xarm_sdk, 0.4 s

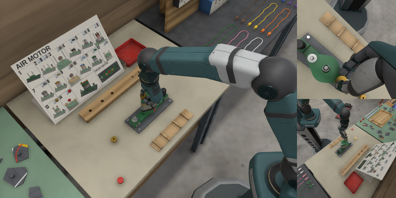R 506 -341 167, 42 -43 -80, -56 57 -60, 14, tips 15 33 125, 21 61 126, 4 62 125. Base. Camera 514 238 964, -2 -58 -82, -100 3 0
arm.set_servo_cartesian([506.2, -341.3, 166.5, -142.8, 0.0, -135.5])
arm.set_gripper_position(120)
arm.move_thumb(15.0, 32.9, 124.8)
arm.move_index(21.1, 60.7, 126.1)
arm.move_middle(4.1, 62.2, 125.3)
base.move(0.0, 0.0, 0.0)

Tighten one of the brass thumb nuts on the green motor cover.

arm.set_servo_cartesian([510.6, -338.2, 167.0, -142.9, 0.1, -169.9])
arm.set_gripper_position(0)
arm.move_thumb(15.8, 41.0, 123.0)
arm.move_index(21.2, 52.8, 124.3)
arm.move_middle(4.2, 58.6, 125.2)
